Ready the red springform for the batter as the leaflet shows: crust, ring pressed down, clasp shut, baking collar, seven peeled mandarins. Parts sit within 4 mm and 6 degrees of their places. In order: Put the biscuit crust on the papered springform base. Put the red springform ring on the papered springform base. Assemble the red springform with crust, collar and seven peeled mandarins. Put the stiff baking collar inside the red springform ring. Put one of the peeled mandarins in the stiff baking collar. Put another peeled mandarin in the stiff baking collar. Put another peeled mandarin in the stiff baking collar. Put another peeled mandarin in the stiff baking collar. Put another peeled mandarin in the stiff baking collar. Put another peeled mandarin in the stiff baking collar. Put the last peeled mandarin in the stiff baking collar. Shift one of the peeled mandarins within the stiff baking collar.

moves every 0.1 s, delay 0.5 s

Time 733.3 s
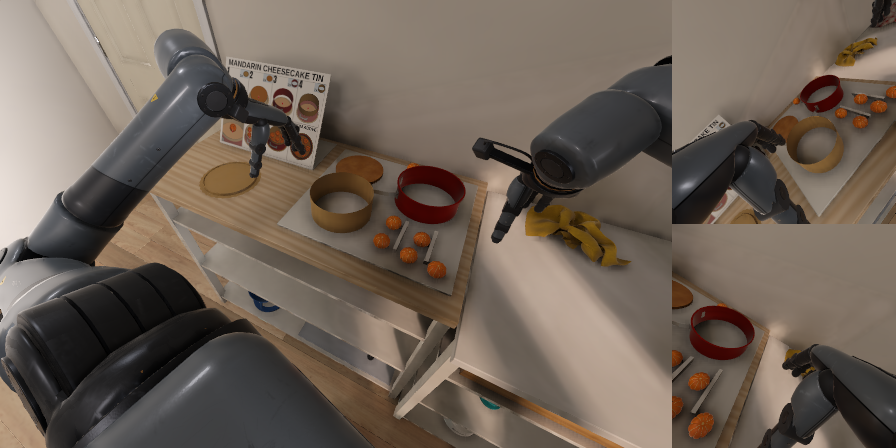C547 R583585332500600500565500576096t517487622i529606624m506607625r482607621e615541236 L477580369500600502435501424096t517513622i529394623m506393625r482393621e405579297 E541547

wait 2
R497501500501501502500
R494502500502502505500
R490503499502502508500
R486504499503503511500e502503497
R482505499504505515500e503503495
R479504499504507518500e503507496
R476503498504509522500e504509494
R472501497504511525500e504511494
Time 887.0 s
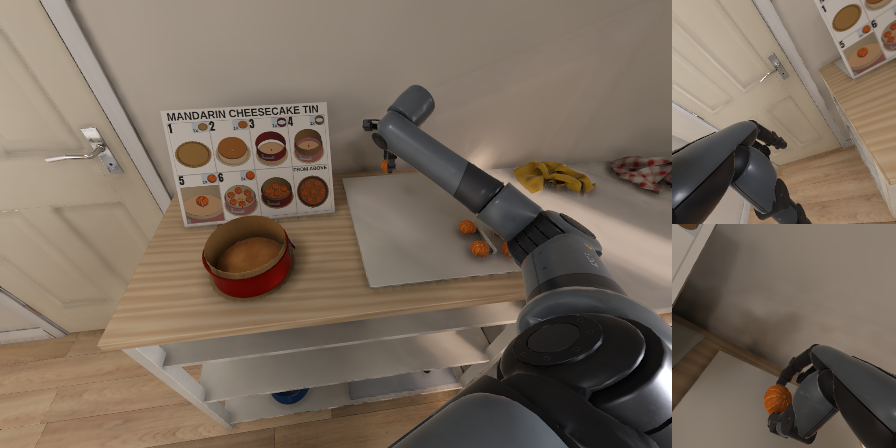C543 R542598417501600504511496599020t516520623i526569625m506545564r487542558e588577316 L360592298498600501547501412066t517511623i528400625m506456575r487460567e383553184 E472543

R460495470499492500500
R460497469499492501500
R461497469500492501500
R461499469500491500500
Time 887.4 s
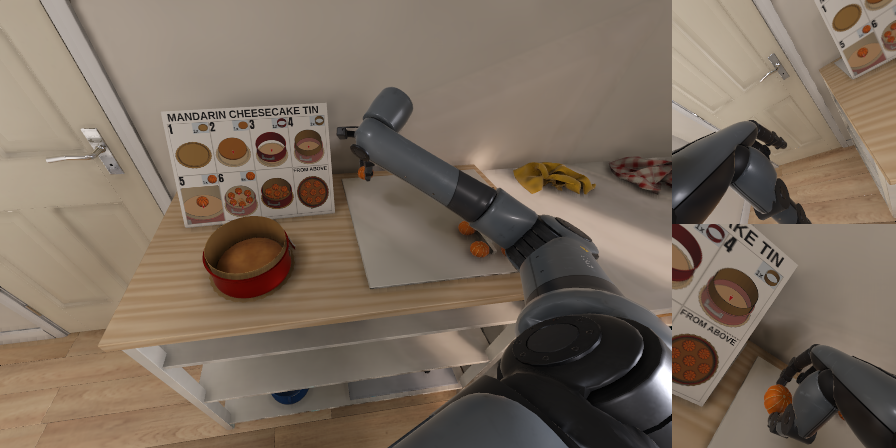C543 R524595403500600504498496600020t516520623i526569625m506545564r486542557e588579316 L360592298498600501547501412066t517511623i528400625m506456575r487460567e383553184 E472543

R461501470499491500500
R460501471499491500500
R459501471500492500500
R458502471500492501500
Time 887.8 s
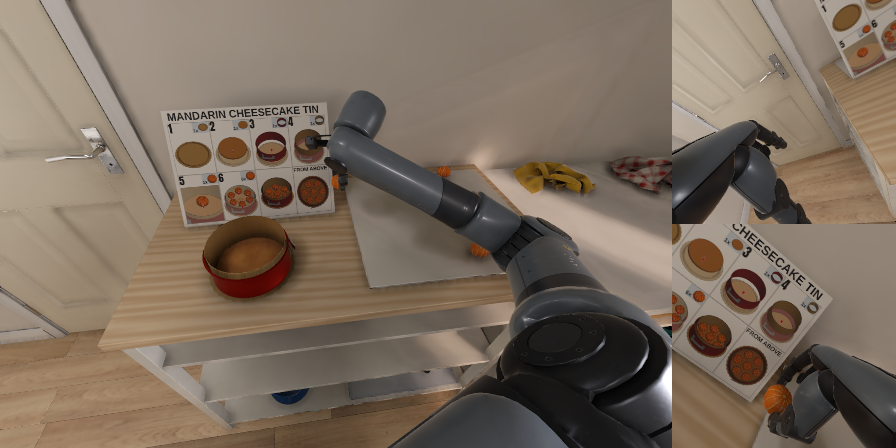C543 R508594391499600503487497599020t516520623i526569625m506545564r486542557e583581318 L360592298498600501547501412066t517511623i528400625m506456575r487460567e383553184 E472543

R460505470500491501500e478503505
R460507469500491500500
R460509469499492500500
R461508471499492500500
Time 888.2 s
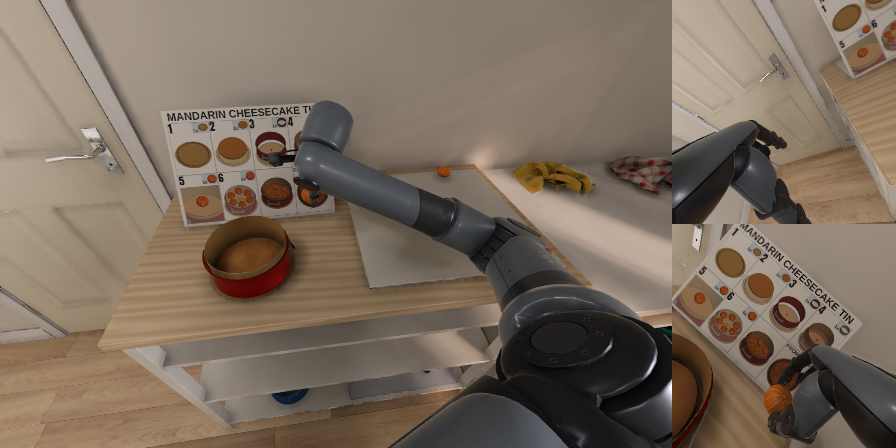C543 R490594378499600503474497597020t516520623i526569625m506545564r486542557e575583320 L360592298498600501547501412066t517511623i528400625m506456575r487460567e383553184 E472543

R463507474500493501500
R474508481500495501500
R486510488500497500500
R494508495500498500500
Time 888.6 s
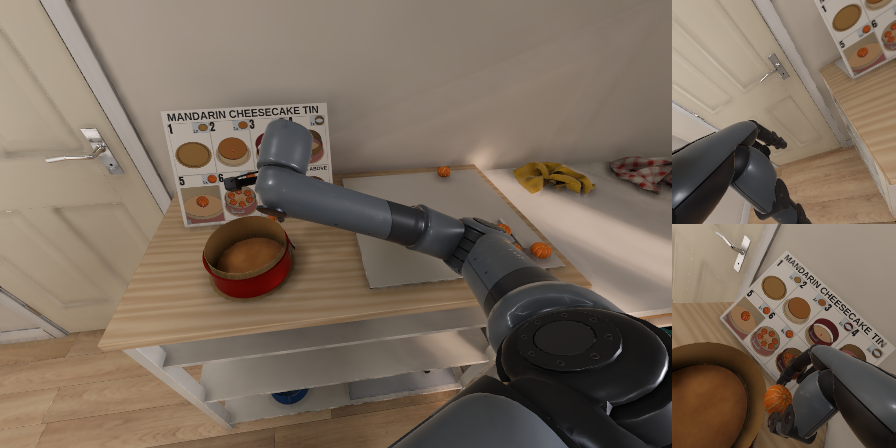C543 R469596363499600503461497592020t516520623i526569625m506545564r486542557e565585323 L360592298498600501547502412066t517511623i528400625m506456575r487460567e383553184 E472543

R499504499
R500502500
hold
hold
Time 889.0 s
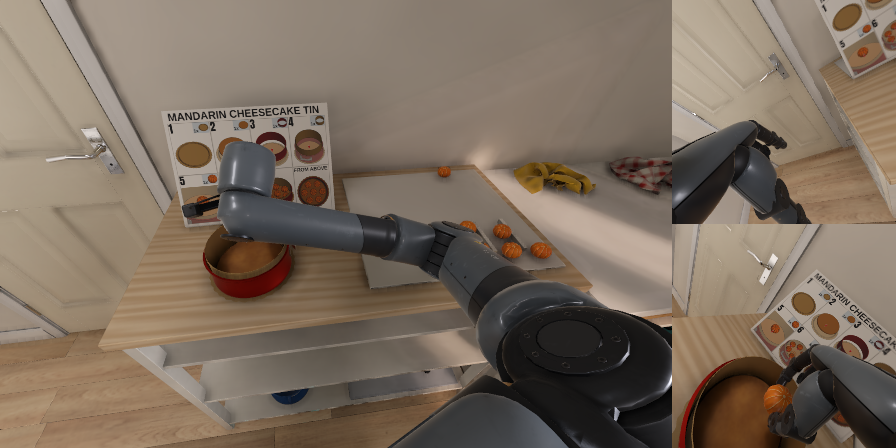C543 R455600353498600502452497588020t516520623i526569625m506545564r486542557e554588324 L360592298498600501547501412066t517511623i528400625m506456575r487460567e384553184 E472543

hold
R500511499
R500523498
R500530498e507508495
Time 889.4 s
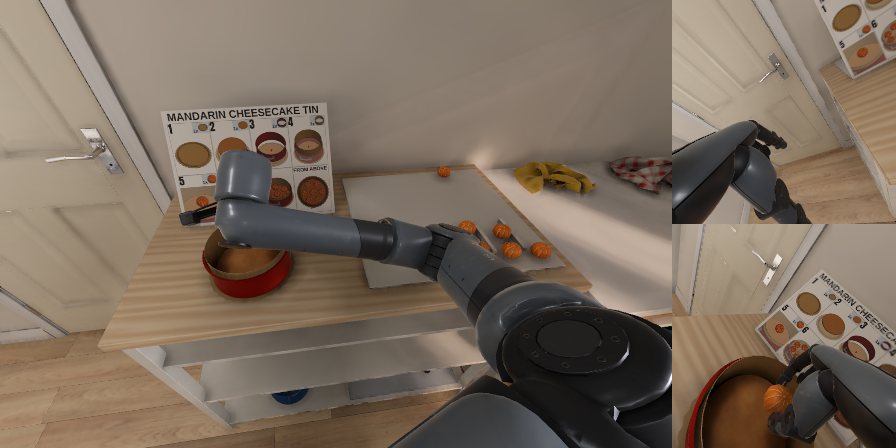C543 R454602352498600502451497587020t516520623i526569625m506545564r486542557e553589323 L360592298498600501547501412066t517511623i528400625m506456575r487460567e383553184 E472543

R499531499
R500525500
R501516500
R502510500
R501505500
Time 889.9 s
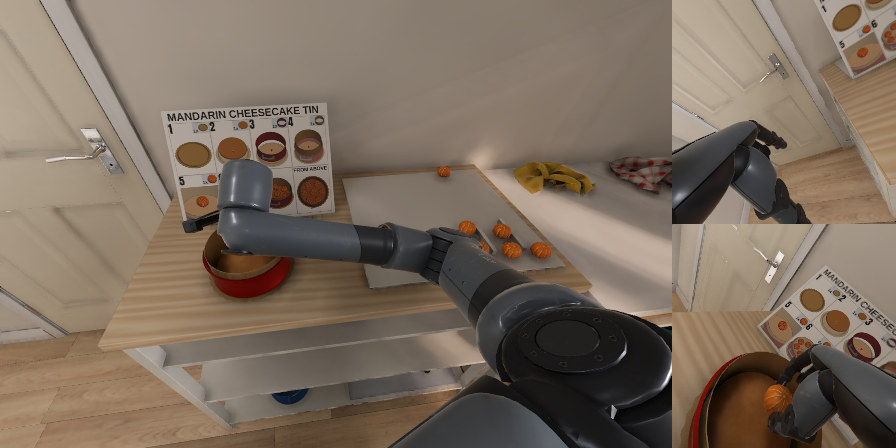C543 R454607352498600502451497587020t516520623i526569625m506545564r486542557e554591322 L360592298498600501547501412066t517511623i528400625m506456575r487460567e383553184 E472543

hold
hold
hold
Rt502508499i499492498
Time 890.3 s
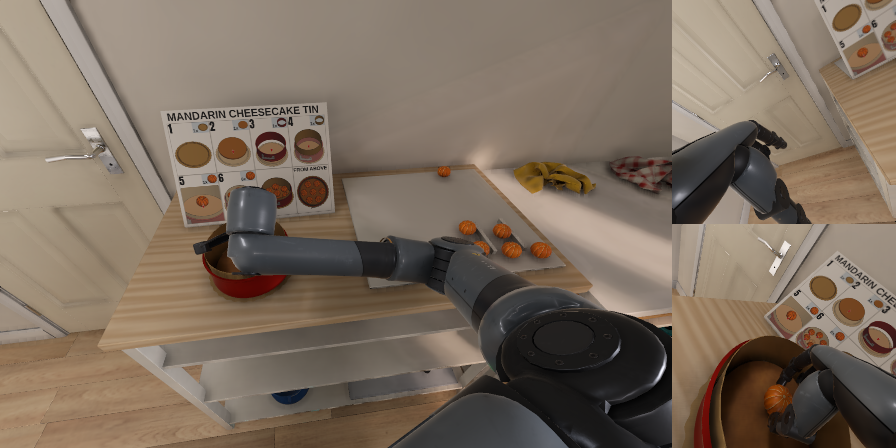C543 R454617351498600502451497587020t516520623i526569625m506545564r486542557e556594320 L360592298498600501547501412066t517511623i528400625m506456575r487460567e383553184 E472543

Rt499500500i500499500
Rt500499500i500501500
Rt500499500i500502500
Rt501499500i500502500
Rt500498500
Rt500498500i500501500
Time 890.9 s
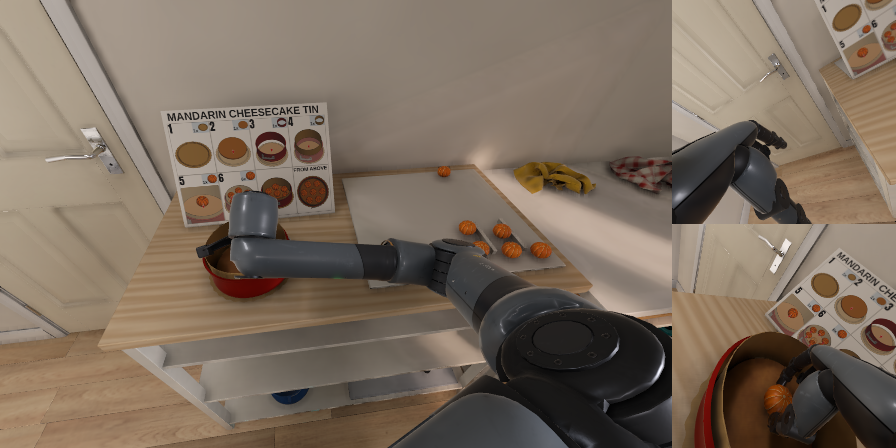C543 R454619351498600502451497587020t516520623i526569625m506545564r486542557e557594319 L360592298498600501547501412066t517511623i528400625m506456575r487460567e383553184 E472543

Rt500499500
R500494500t500501500
R501482500i500501500m500499502r500499502
R502469501i500502500m500499505r500499505
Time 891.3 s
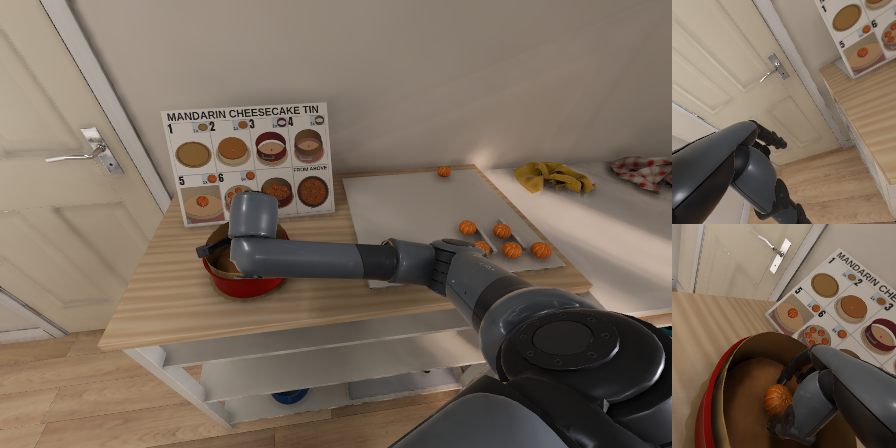C543 R454619351498600502451497587024t516517623i526572625m506545564r486542557e557594319 L360592298498600501547501412066t517511623i528400625m506456575r487460567e383553184 E472543

R505458503t501501500m500499507r500499505
R514459509501501499500m500499507r500499506
R528469518502501497500m500500506r500499505e516484507
R537479525502501496500r500499504e526485504
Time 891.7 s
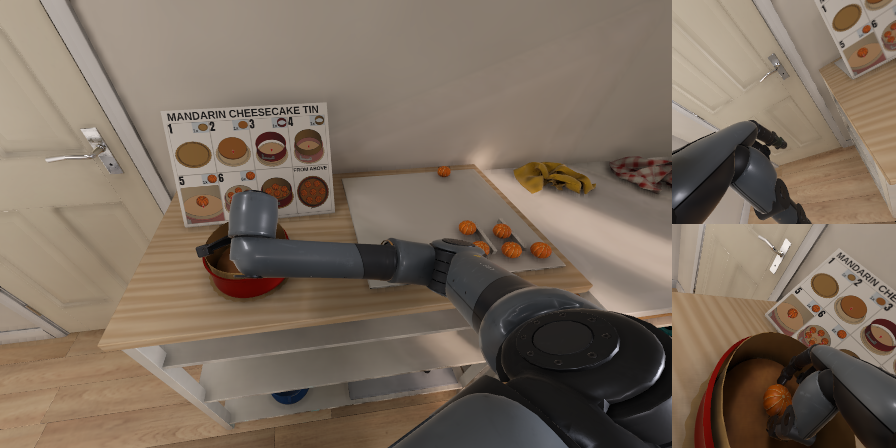C543 R454619351498600502451497587026t516516623i526573625m506545564r486542557e556594320 L360592298498600501547501412066t517511623i528400625m506456575r487460567e383553184 E472543

R541485528502502496500m500501502e529487501
R542490529503502496500r500500501
R542493528503502496500m500500501
R542494528503501496500
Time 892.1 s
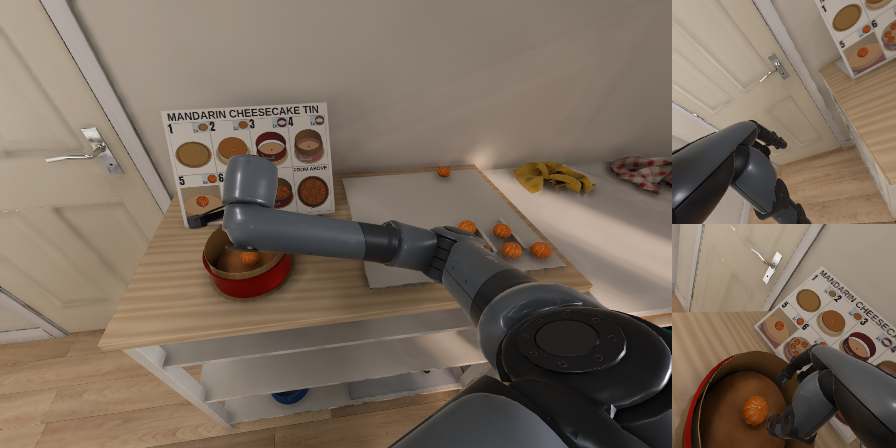C543 R457602354498600503452496588025t517517623i526575625m506543570r487541562e556589323 L360592298498600501547501412066t517511623i528400625m506456575r487460567e384553184 E472543

R543493530503501496500
R543494529503502496500
R542496527503502496500
R541496527503502496500
